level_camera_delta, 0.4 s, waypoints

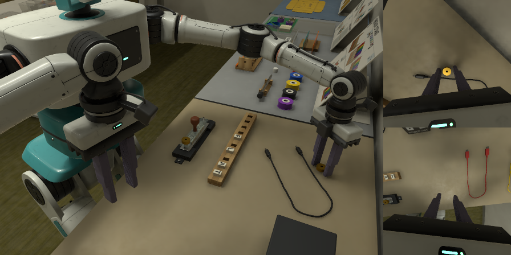R -134 424 411, 0 100 0, -65 1 -76, 39. L 371 598 659, 0 100 0, 37 0 -93, 39. Base. Camera 613, 0 57 82, 100 0 0

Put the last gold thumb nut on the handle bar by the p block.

R500500500500500500500 L500500500500500499492 B500500500
